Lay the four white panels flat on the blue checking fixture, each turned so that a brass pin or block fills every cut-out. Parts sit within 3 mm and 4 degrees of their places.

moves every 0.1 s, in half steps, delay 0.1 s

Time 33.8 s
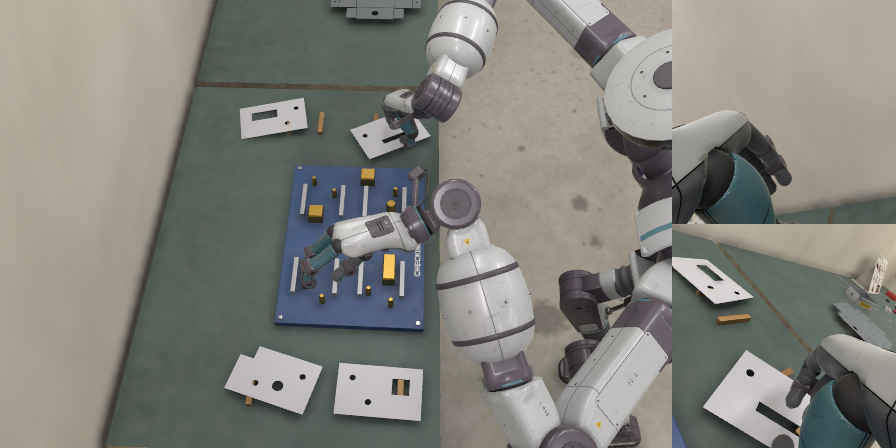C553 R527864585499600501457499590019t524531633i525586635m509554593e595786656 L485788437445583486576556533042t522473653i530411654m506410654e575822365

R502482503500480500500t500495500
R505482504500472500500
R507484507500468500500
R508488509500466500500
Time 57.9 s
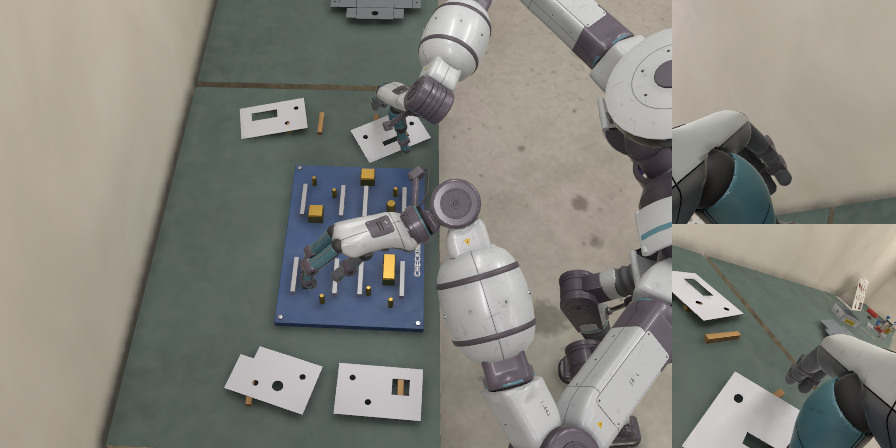C553 R522861590499599512458488590119t521487652i530629654m506630654e591788654 L485788437445583486576556533042t522473653i530411654m506410654e576821365

R498512501t500507500i500489500m500489500
R498512501t500505500i500495500m500489500
R500512500t500504500i500497500m500494500
R500510500501498502500i500499500m500499500
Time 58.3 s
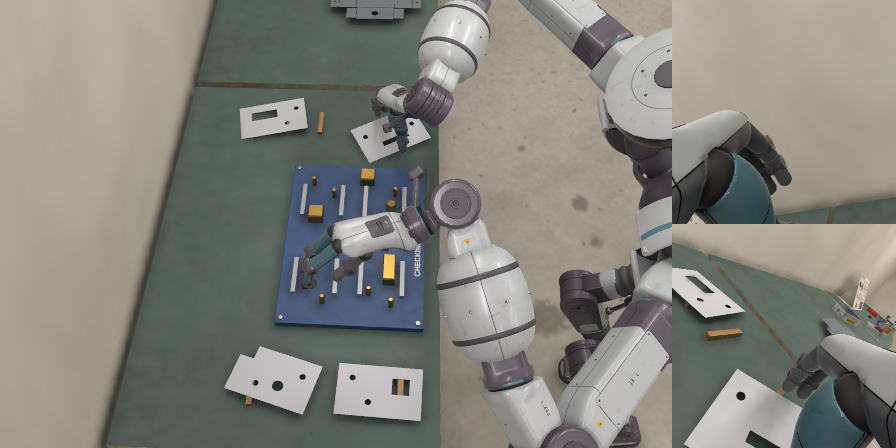C553 R522863590499599512458488590098t522498653i530615655m506618654e591789654 L485788437445583486576556533042t522473653i530411654m506410654e576821365

R500512500i499500500m500499500
R500512500i500499500
R500512500m500498500
R498512501
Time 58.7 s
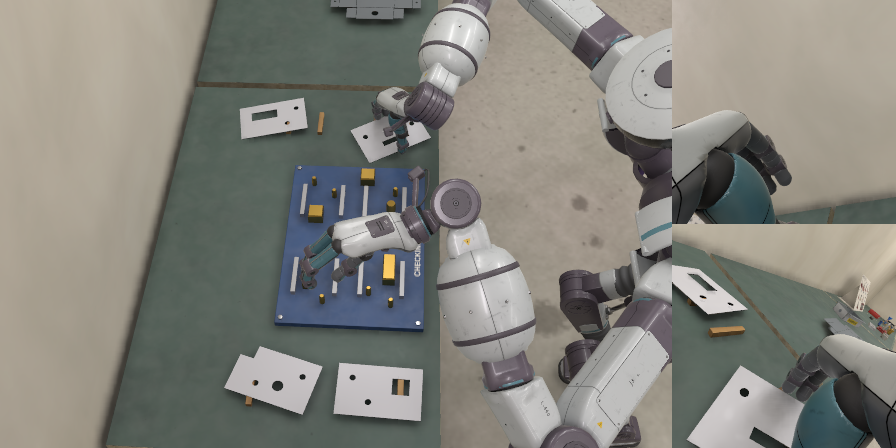C553 R522865590498599513458487590094t522501653i529615655m506616654e591790654 L485788437445583486576556533042t522473653i530411654m506410654e576821365

R498512501
R500510500
R500510500
R500510500e499496498
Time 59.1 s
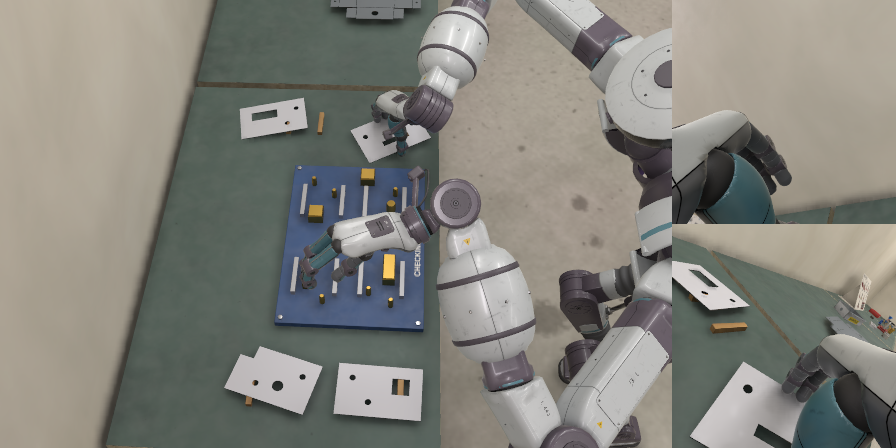C553 R522868590498599513458488590093t522501653i530614655m506615654e590792654 L485788437445583486576556533042t522473653i530411654m506410654e576821365

R500510500
R500506500
R500500500
hold
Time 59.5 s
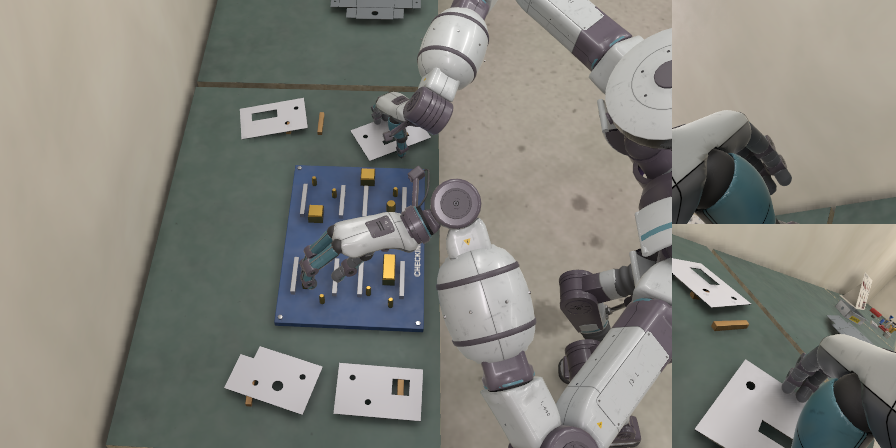C553 R522869590498599512458488590092t521502653i530614655m506615654e590791654 L485788436445583486576556533042t522473653i530411654m506410654e576821365

hold
hold
hold
hold
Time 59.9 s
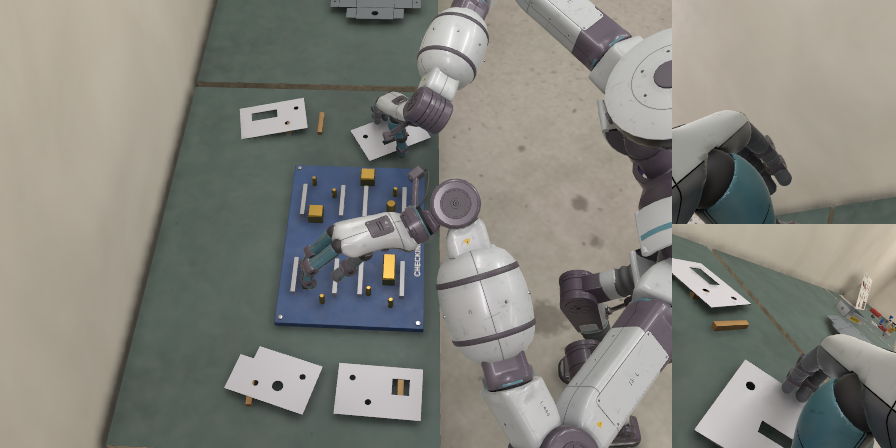C553 R522869590498599513458488590092t521502653i530614655m506615654e590791654 L485788437445583486576556533042t522473653i530411654m506410654e576821365

R497500507
R494500513
R491500523
R488500529
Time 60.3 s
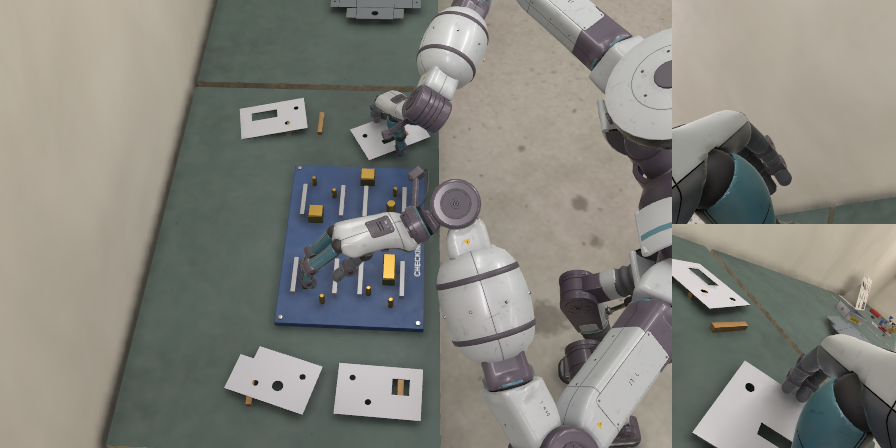C553 R521869592498599513458488590092t521501653i530614655m506615654e591792655 L485788436445583486576556533042t522473653i530411654m506410654e576821365

R484500534t500501500
R484500534
R489500527
R492500517t500499500i500502500m500501500
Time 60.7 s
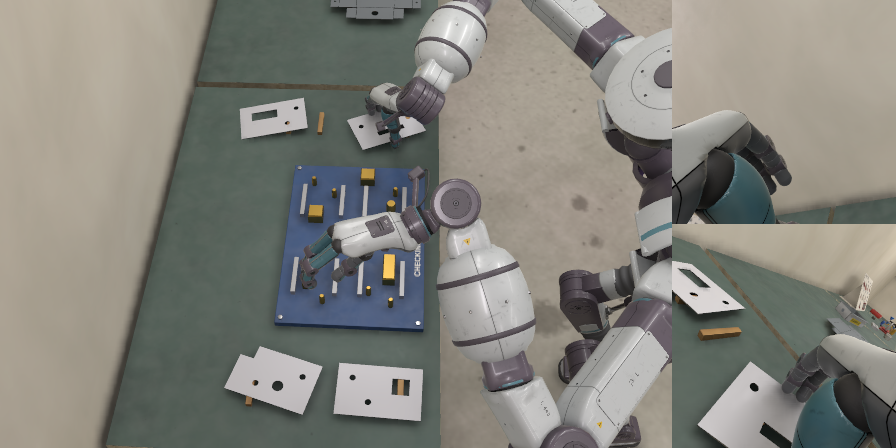C553 R518869599498599513458488590092t521502653i530614655m506615654e594793658 L485788437445583486576556533042t522473653i530411654m506410654e576821365

R496496508t500495500i500505500m500505500
R499492503500500500500t500498500i500501500m500501500
R498484501496502493500t500496500i500503500m500503500
R498480501491502489500t500495500i500505500m500505500
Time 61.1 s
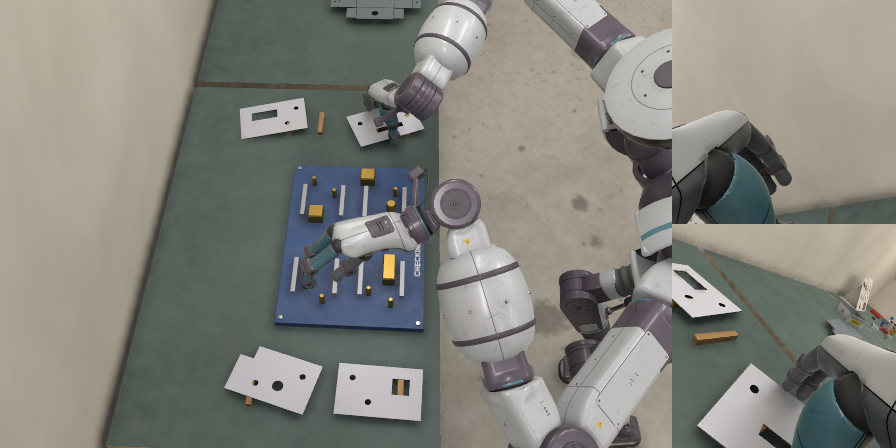C553 R518868600499599512458488590098t521498653i530617655m506617654e596793659 L485788436445583486576556533042t522473653i530411654m506410654e576821365

R497476502488502486500t500492500i500509500m500509500e508484502
R498478501488500486500t500491499i500510499m500511500
R498484501493500490500t500493499
Rm500505500
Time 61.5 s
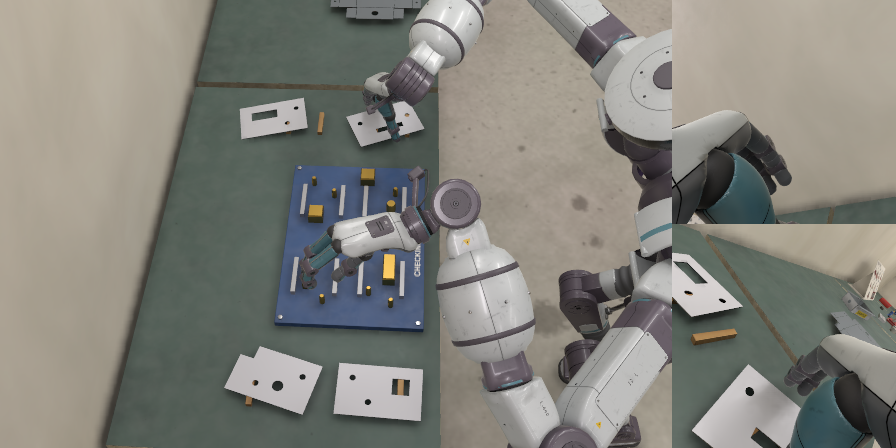C553 R517863600508600505458499591118t521489653i530628654m506627654e597791659 L485788437445583486576556533042t522473653i530411654m506410654e575822365

hold
R500500500
hold
R501502502500502500500
R501508504500506500500
R503516508501510502500
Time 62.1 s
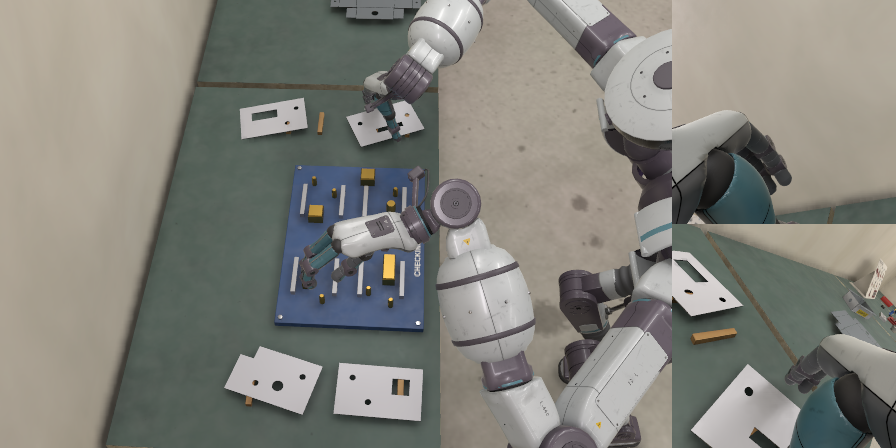C553 R518863600509599504459500591119t521486652i530630654m506630654e597791659 L485788437445583486576556533042t522473653i530411654m506410654e575822365

R504524509501510502500
R504530509500510500500
R503530508500508500500
R502522503
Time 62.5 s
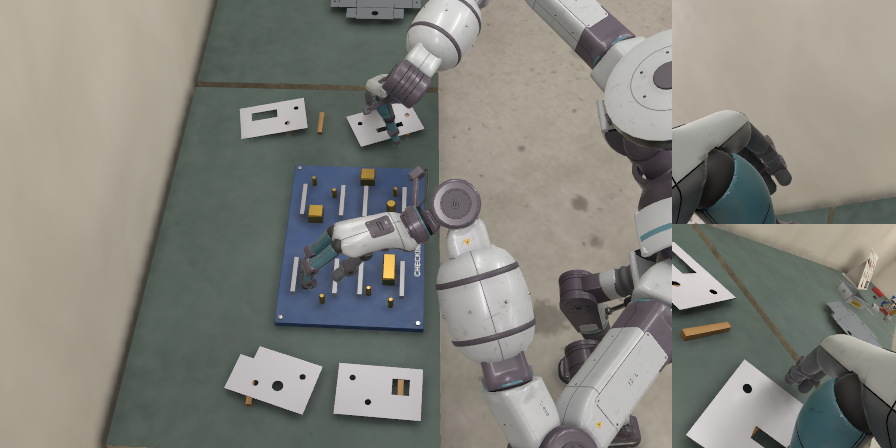C553 R518868602509600504465499594119t521486652i530630654m506630654e596793659 L485788437445583486576556533042t522473653i530411654m506410654e575822365

R501516502t500506501i500498500m500498500
Ri500495501m500494500
R500502500t500507501i500494501m500493500
Rt500506500i500493500
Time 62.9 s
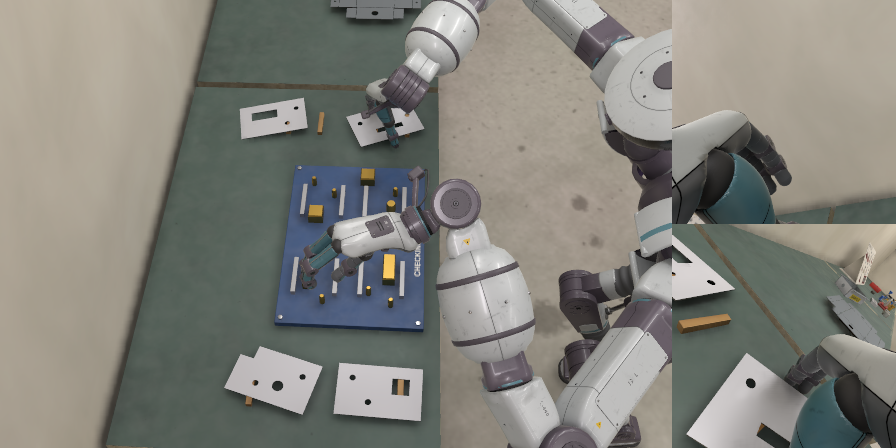C553 R518871603509600504467499594116t521490653i530627654m506628654e596795659 L485788436445583486576556533042t522473653i530411654m506410654e575822365

Rt500505500m500494500
Rt500506501i500498500m500498500
Rt500513503i500495502m500497501
Rt501514503i500494503
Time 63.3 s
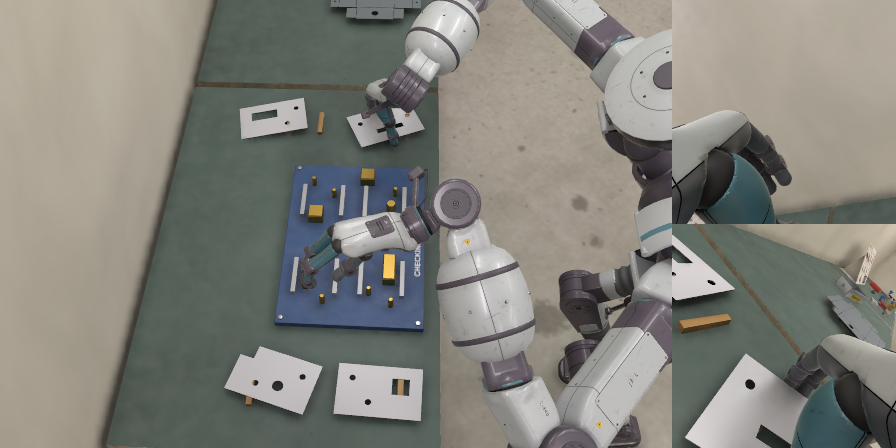C553 R518871602509600504467499594107t521494653i530622654m506622654e596795659 L485788437445583486576556533042t522473653i530411654m506410654e575822365

Rt501511502i500495501
Rt501513502i499492502m500496500
Rt501518502i499488502m500494500
Rt501519502
Ri500488502m500494500
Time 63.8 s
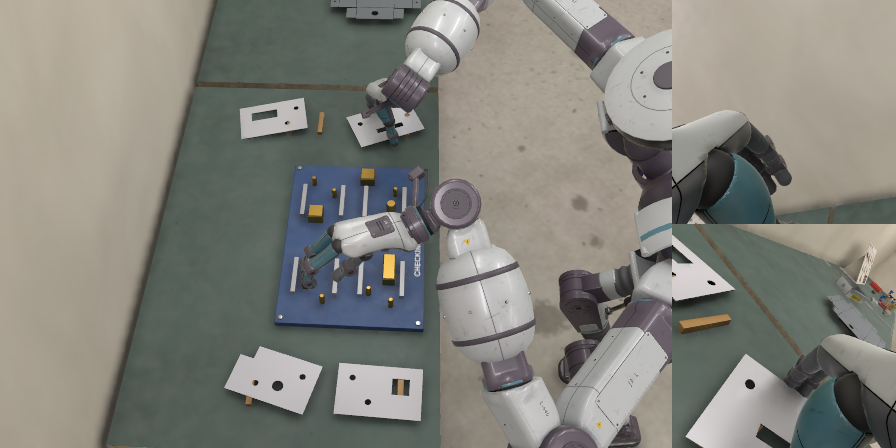C553 R518871602509600504467500594105t521496654i530622655m506622655e596795659 L485788437445583486576556533042t522473653i530411654m506410654e575822365

R500500500501502502500
R500496500
R500490500
R500486500e502488499
R500484500
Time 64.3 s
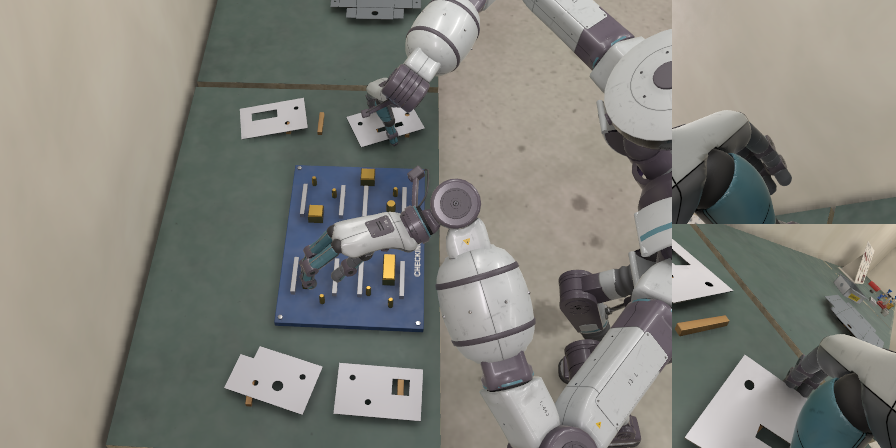C553 R518870603508600504467499595105t521496654i530621655m506622655e596794659 L484788437445583486576556533042t522473653i530411654m506410654e575822365

R500488500
hold
hold
hold
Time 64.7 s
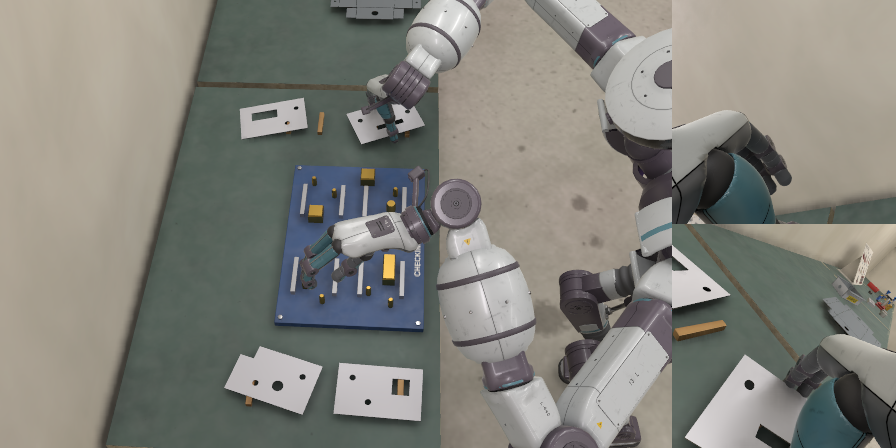C553 R518868603508600504467499595105t521496654i530621655m506622655e597793659 L485788437445583486576556533042t522473653i530411654m506410654e575821365

R500496500
R500492500t500516501i499490501m500495500
R500490500i499491501
R500490500t500514501m500496500
R500488500t500514502
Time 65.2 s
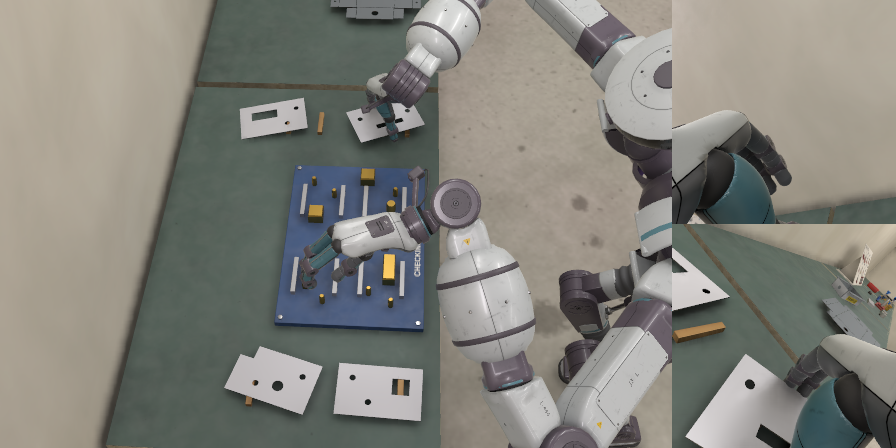C553 R518867603508600504467499595105t521496653i530621655m506622655e597793659 L485788437445583486576556533042t522473653i530411654m506410654e575821365

R500486500t500512502i500492502
R502490499
Rt500512502
hold
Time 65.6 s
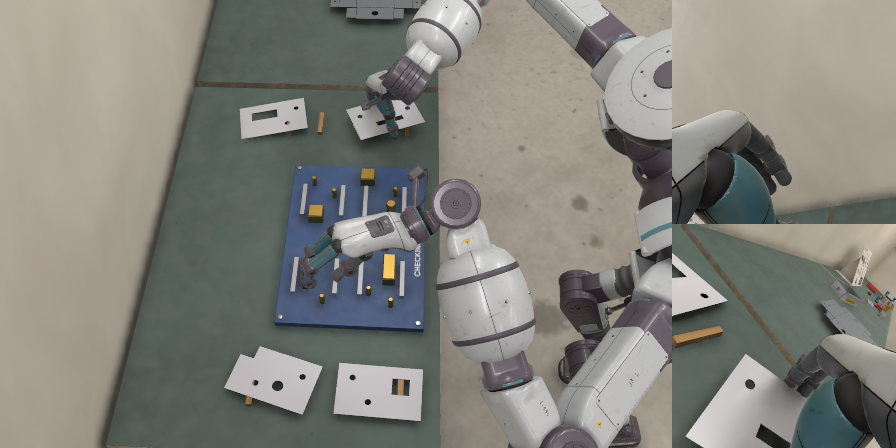C553 R518864603508600504467499595105t521496653i530622655m506622655e597792659 L485788437445583486576556533042t522473653i530411654m506410654e575821365

hold
R499488498500496500500 L499500503500500507500
R497474492500490500500 L498498508500498514500
R493454483500480500500e510474501 L499496517500498526500
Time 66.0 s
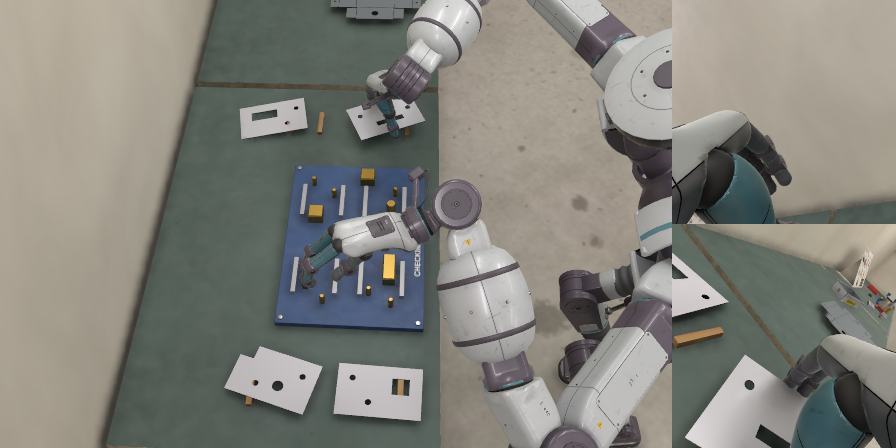C553 R518863602508600504465499594105t521496654i530622655m506622654e597792659 L484788437443581486574558533042t522473653i530411654m506410654e576822365

R489436472498470501500 L501494528501500538500
R482420454498458501500 L505494537500504550500e518532491
R478416438498450501500 L509496547498508556500e521538488
R471418423498444501500 L516498557498516556500e522542490
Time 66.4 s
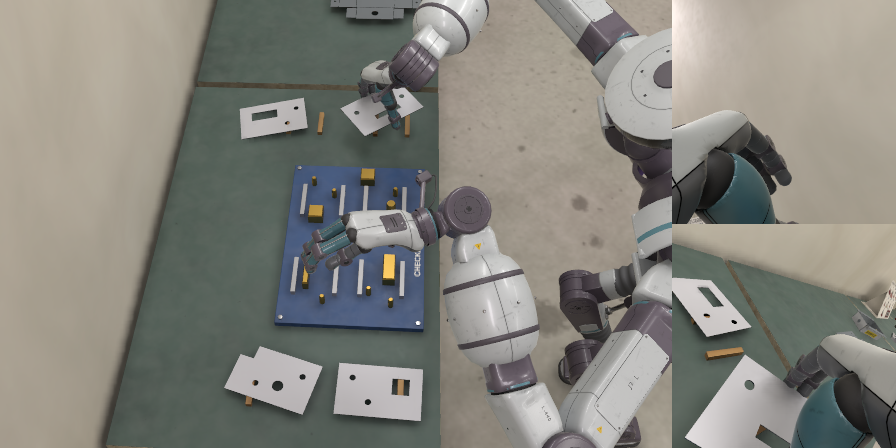C553 R515849595506600505443499582105t521496654i530622655m506622654e599786659 L484785443422561487554577533042t522473653i530411654m506410654e577827364

R466422412498442501500 L523502564496522555500e526548488
R462426405497440502500 L532504570494528552500e532544484
R461428401496440501500e471498478 L538510576491536549500e538542482
R460430399496440501500e462508475 L548516581490542543500e543536479
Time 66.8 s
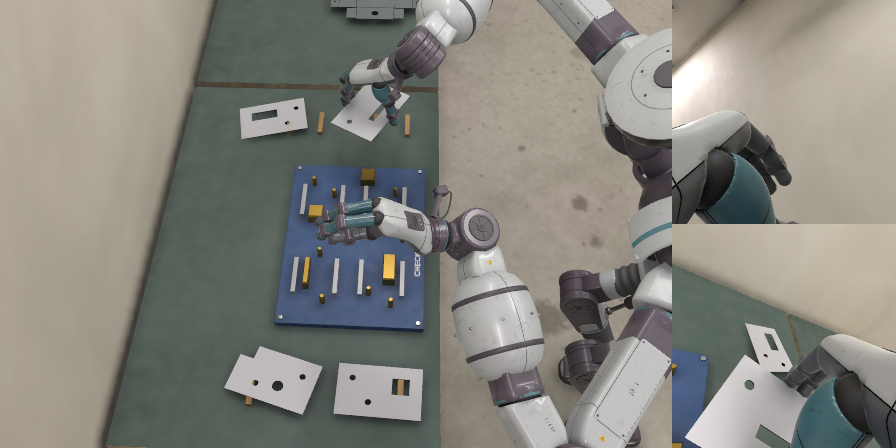C553 R508833577503600507414499552105t521496654i530622655m506622654e596779655 L489784457404527500526593524042t522473653i530411654m506410654e582835361

R459436400496442501500e463498469 L553526585488546537500e545532478
R457436399496442501500e464484464 L553530585486548530500e540526481
R460438395496440501500e462486460 L550534584485546524500e531524485
R457440394496440501500e459490455 L541530576485540517500e517520496
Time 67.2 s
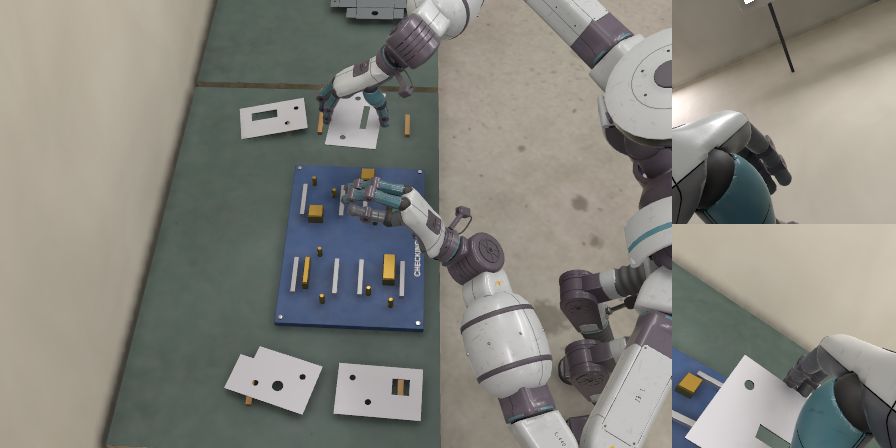C553 R499819556501600506401500511105t521496654i530622655m506622654e588777648 L500788476404505528508599510042t522473653i530411654m506410654e590842357

R456442397494440499500e454492451 L528524565489532512500e504518502
R457446399494440499500e452498448 L515518548493522507500
R459448400494440499500e450498442 L507510529497514502500
R460450402494442499500 L502504513
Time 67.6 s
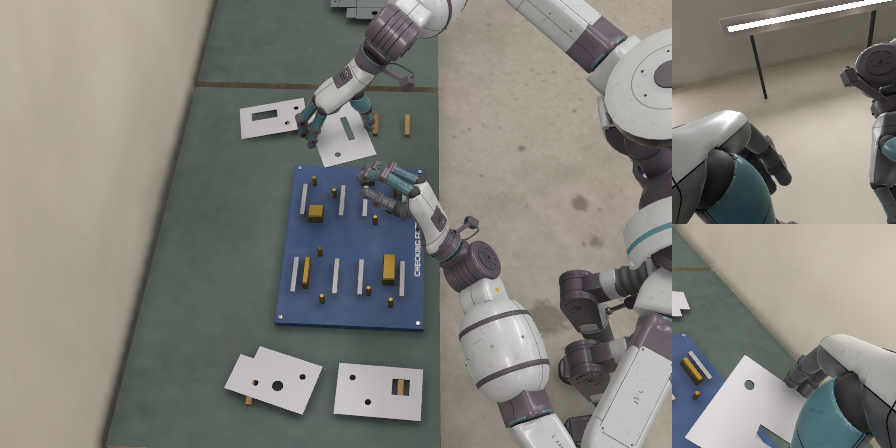C553 R490807534499600504405501468105t521496654i530622655m506622654e578775637 L505792489411500545501600502042t522473653i530411654m506410654e591846358

R462452405494442499500
R465458413494440499500
R467462421496442498500e449514426
R473470437496448498500e457510430
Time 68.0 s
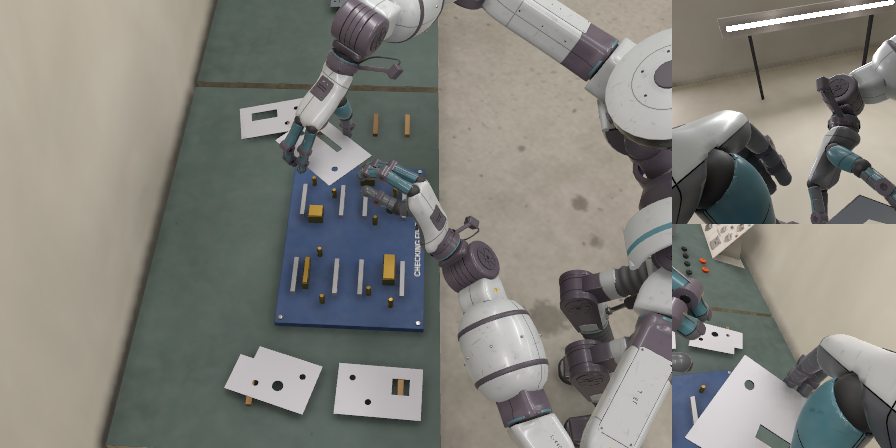C553 R482796513499600502431501428105t521496654i530622655m506622654e563777618 L505792490412500547501600501042t522473653i530411654m506410654e591846358

R480476448497454499500 L503500501
R488486467497466499500 L503500501
R492490481497480499500
R497496495500492500500
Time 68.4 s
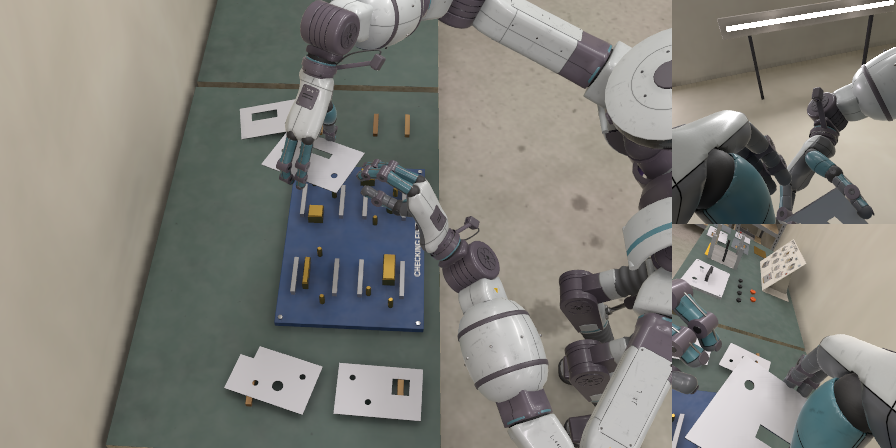C553 R478792505500600500452500413105t521496654i530622655m506622654e558779608 L505793490412500547501600501042t522473653i530411654m506410654e591847358

R499498498500498500500
hold
R500500500
L498500501t500499500m500501500
L492498503t500497499
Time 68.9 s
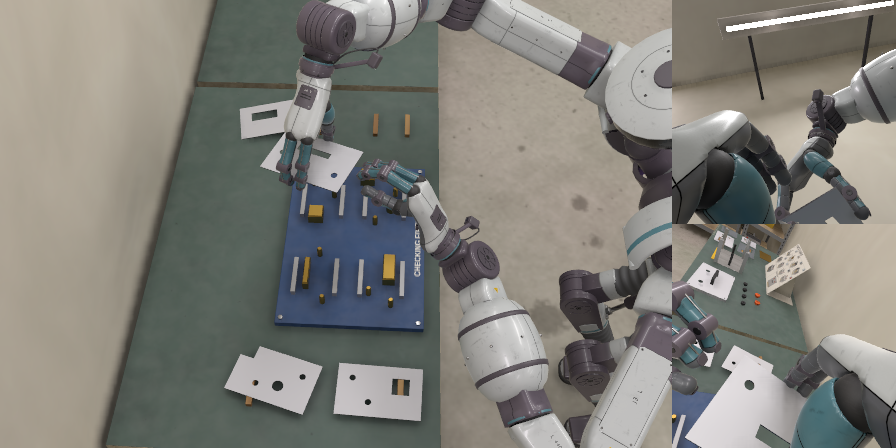C553 R478792505500600500452500412105t521496654i530622655m506622654e557779607 L505792490412500547501600501042t522473653i530411654m506410654e591847358

L483496504499500503500t500494499i500502500
L468496509t499500500i500499500m500499500
L453496516t500498500i500501500m500501500
L443494523500498500500t500503500e456508536
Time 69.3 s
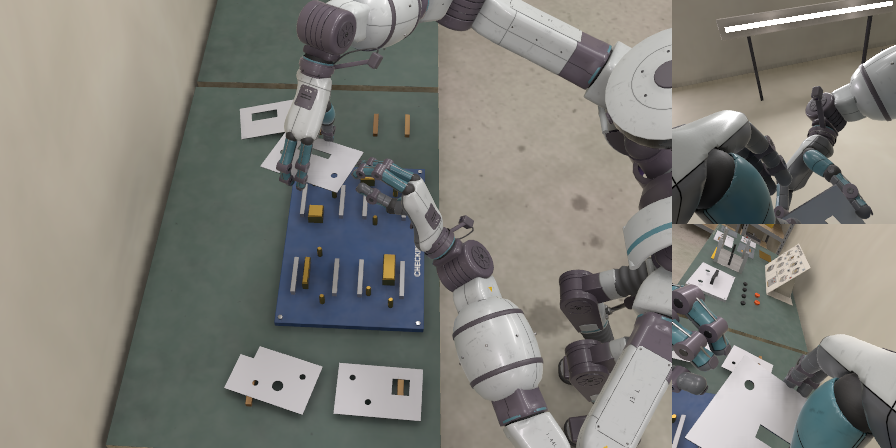C553 R478792505500600500452500412105t521496654i530622655m506622654e557779607 L502792491412499547500600501037t522469653i530412654m506411654e588848360

L441494527t500500501i500500501e455506537
L445496526t500497500i500503500m500504500e459508536
L455500522t500493500i500507500m500507500e466510532
L469500515i500510500m500510500e477506523
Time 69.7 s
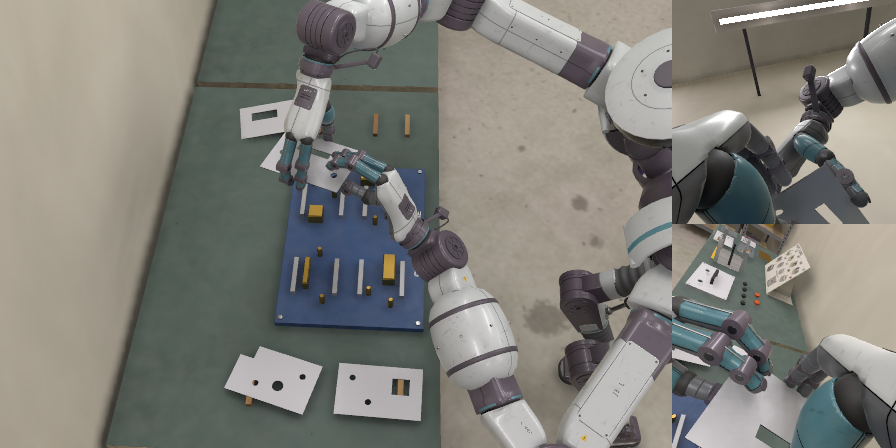C553 R478792505500600500452500412105t521496654i530622655m506622654e557779607 L490791496412499547500600501037t522470653i530412655m506413654e580850368

L481500510i500509500m500504500e485504514
Lt500498500i500504500m500505500
Lt500498500i500503500
Lt500497500
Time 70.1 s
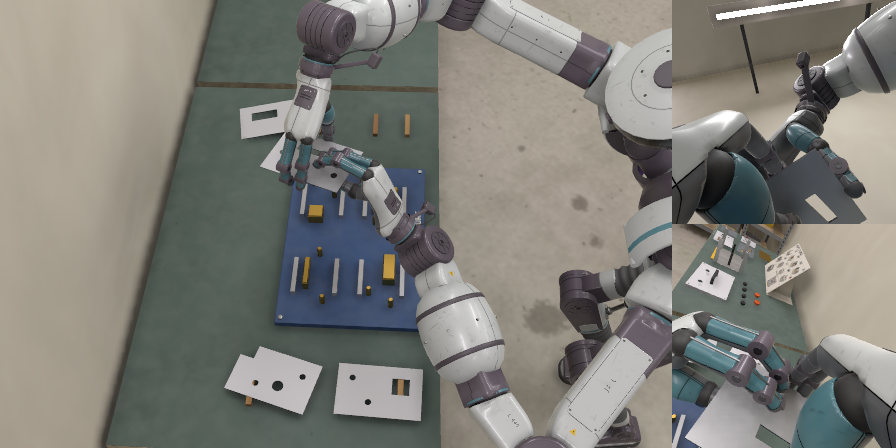C553 R478792505500600500452500412105t521496654i530622655m506622654e557779607 L485791499412499547500600501022t522464653i530422655m506421654e576851371

Lt500497500i500505500m500505500
Lt500496500i500505500
Lt500496500i500505500m500505500
Li500505500m500505500
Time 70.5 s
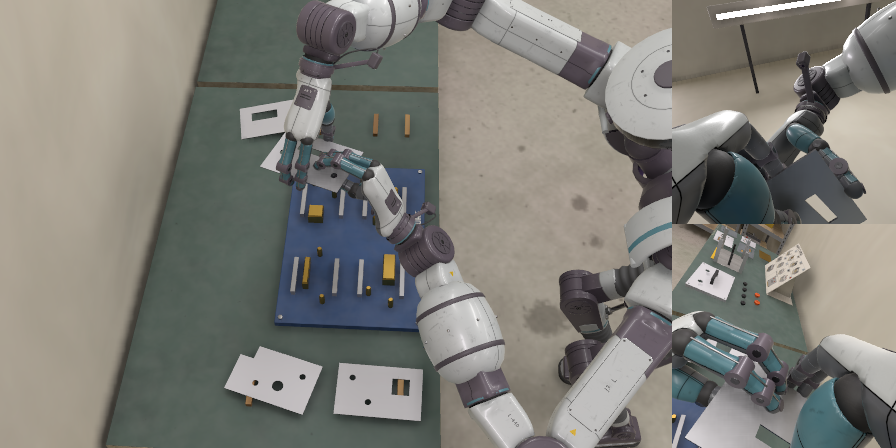C553 R478792505500600500452500412105t521496654i530622655m506622654e557779607 L485791498412499547500600501014t522461653i530426655m506426654e576851371

Lt499496500i500506500m500505500
Lt499496500i500506500m500505500
Lt500496500i500505500m500505500
Lt500499499i500502499m500500499
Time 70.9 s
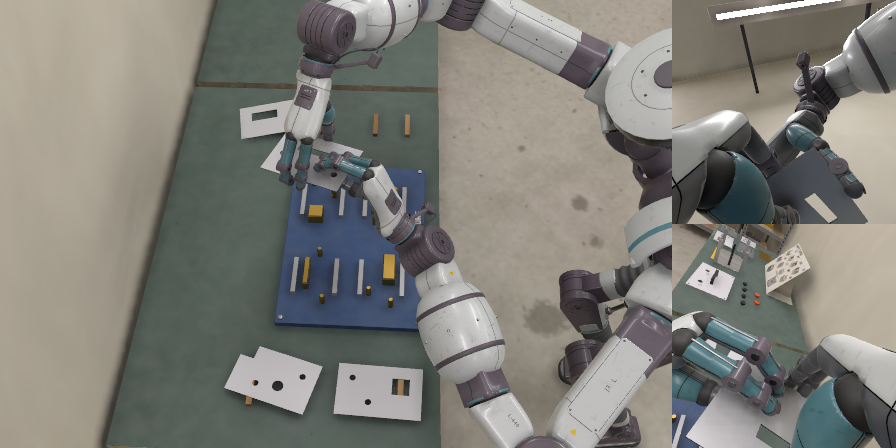C553 R478792505500600500452500412105t521496654i530622655m506622655e557779607 L485791498412499547500600501003t521456653i530433655m506432655e576851371

Lt501493498i500504498m500501499
Lt501486495i500508496m500502498
Lt502482494i500510495m500504498
hold
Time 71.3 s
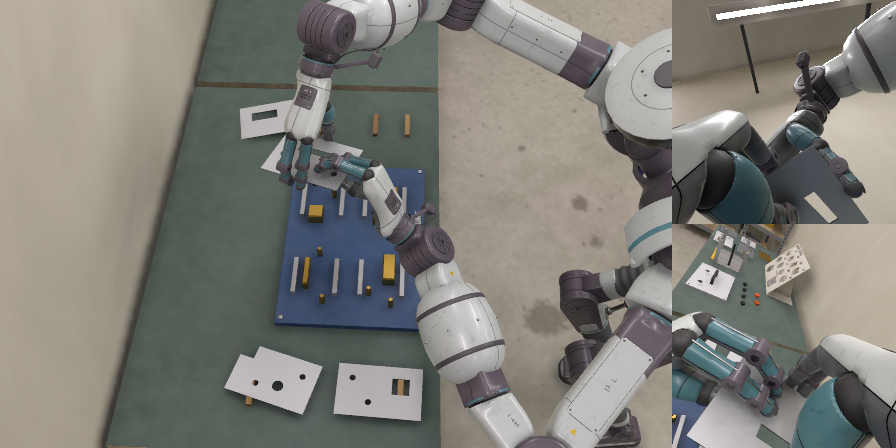C553 R478792505500600500452500412105t521496654i530622655m506622655e557779607 L485791498412499547500600501000t522453652i530436654m506434653e576851371

Lt502484494i499512495m500504498
Rt500506501i500496501m500498500
Rt499500500i500499500m500499500
R500496500t500499500i500501500m500501500
R500484500m500501500
R500466500t500499500i500501500m500502500
R502452499i500501500
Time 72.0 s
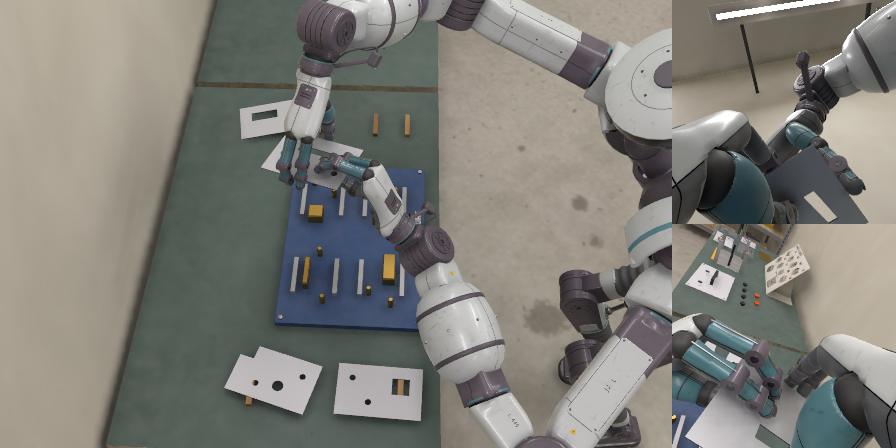C553 R478790505500600500452500412108t521494653i530623655m506623654e557778606 L485791499412499547500600501000t522453652i530436654m506435653e576851371

R502446499t500494499i500505499m500506500e504468481 L500500500503502501500
R502444499500504500500t500493499i500505499m500506500e508462483 L500500500508504497500
R503448501501508502500i500504499 L500500500515508490500
R505454504501512502500 L499498498525512484500
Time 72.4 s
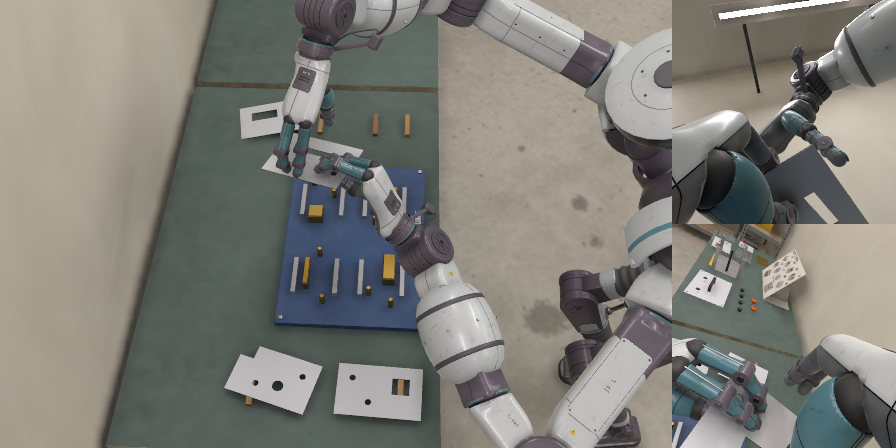C553 R478780505500600500451500413118t521489653i530628654m506628655e558773603 L485791499412499548501600503000t522453652i530436654m506435653e576852372

R504460507501516502500 L499500498537516476500e495522515
R504464507500522500500 L499500498546520468500
R509470506502528499500 L498500497554526458500e495520515
R511476505503532501500 L498500497560530449500
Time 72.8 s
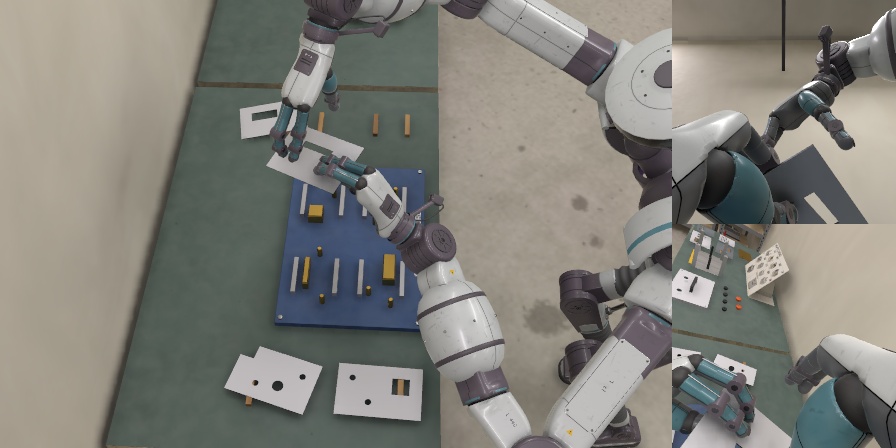C553 R479771506500600500442500419119t521487652i530629654m506630655e560766603 L485791499419501558520594526000t522453652i530436654m506435653e576856374

R511482505502534503500 L499502496561530441500e494502506
R509492506501534502500 L498502497557530434500
R509502506501534502500 L496508498552530430500e496474491
R508514504501536502500e507494510 L496520498548530428500e502468484
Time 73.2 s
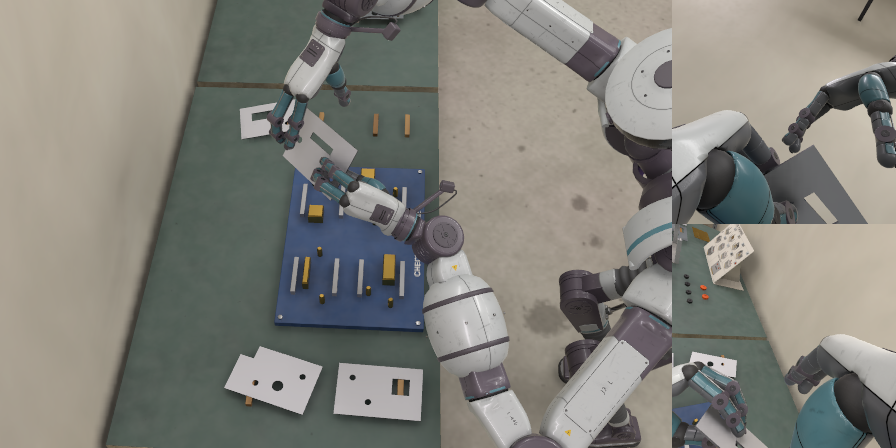C553 R481768508500600502424501435119t521487652i530629654m506630655e564760605 L485791499435503576562559551000t522453652i530436654m506435653e575857375

R508526502501534502500e502506511 L498532497543528424500e506462477
R506542501501534502500e502508511 L498540497538528423500e509456473
R507552503503532501500e505502511 L496548498530528423500e510454472
R507562503503532501500e495516511 L495552496526526423500e508454476
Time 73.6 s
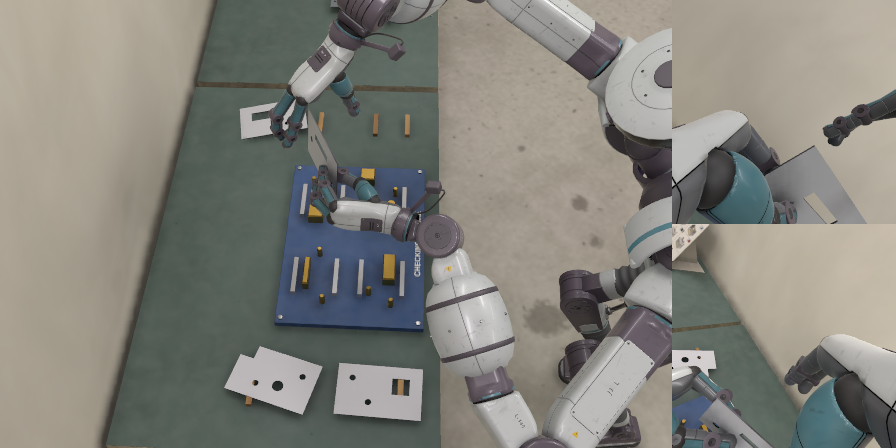C553 R483774508499600502409500459119t521487652i530629654m506630655e566760608 L485799499458505591590492542000t522453652i530436654m506435653e576848370

R506570501503532501500e486534507 L496554498521526422500e501470490
R504580502503530501500 L493556497515526421500e488496510
R503582501501530502500 L493556500512526420500
R506586501501532502500 L493554500507526419500
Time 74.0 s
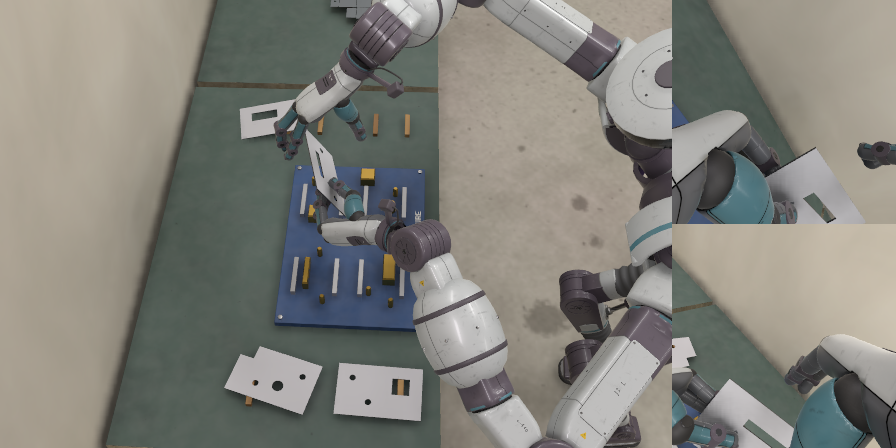C553 R484787509500600504402501478119t521487652i530629654m506630655e564765609 L485809499477508597580444524000t522453652i530436654m506435653e576846369

R508588502503534501500 L496548501503528417500
R508578502503532501500 L496538501498526420500
R507568503503528501500e492510491 L496530501494524430500t501485495m501505498
R507554503503522501500e495504492 L497516502492520443500
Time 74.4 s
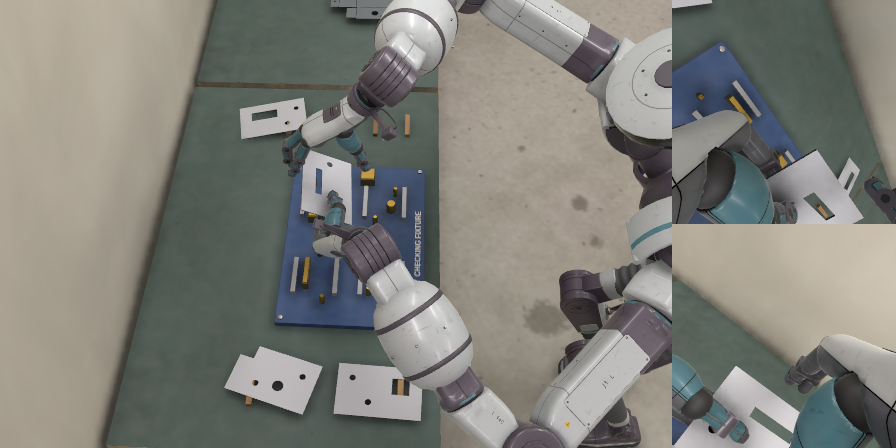C553 R486807509500600504400500505119t521487652i530629654m506630655e562770609 L486820499503510599531405509000t522453652i530436654m506435653e565844380

R507540500500516500500e495504492 L497508502490516456500
R506524498500510500500 L497502502493510471500
R504516499500506500500 L498504501495506482500
R502508499
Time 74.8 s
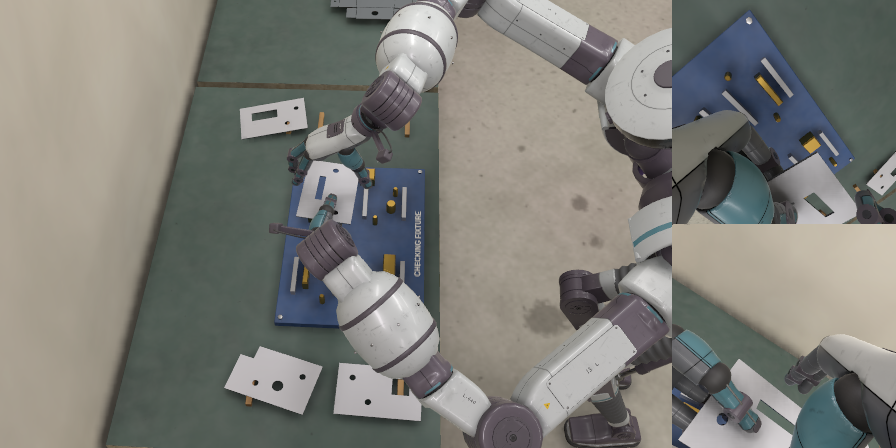C553 R487815509500600505401500516119t521487652i530629654m506630655e561770608 L486822500516512598504401511000t521453652i530436654m506435653e559841387

R500504500
hold
R500500500
hold
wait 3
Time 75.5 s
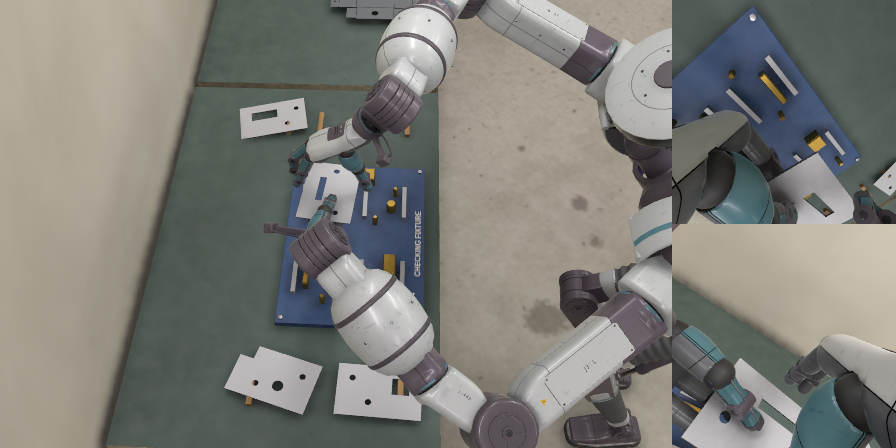C553 R487815509501600505401500516119t521487652i530629654m506630655e561771608 L486822500517513598502401512000t521453652i530436654m506435653e558840387

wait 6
R495506496492500505500
R491512494485500510500
R492516496487500509500
R496514498
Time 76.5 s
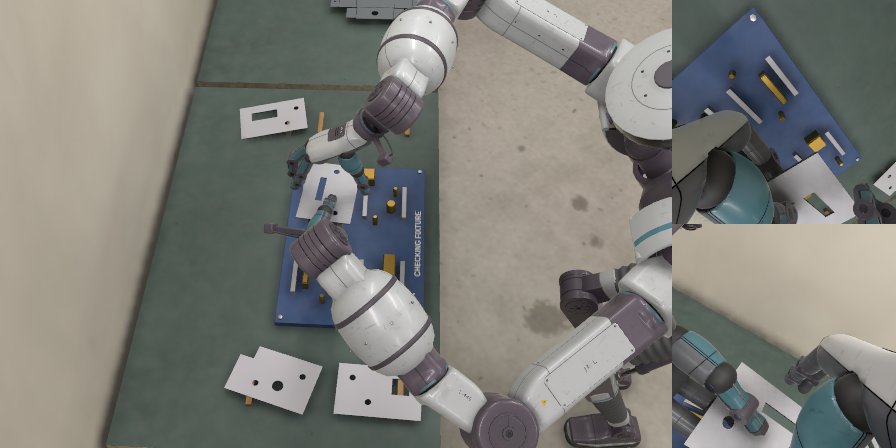C553 R486817508496600499401497516119t521487652i530629654m506630655e561773610 L486822499516513598502401512000t521453652i530436654m506435653e558840387

R499518498
R499520498
R500520500
R498516501
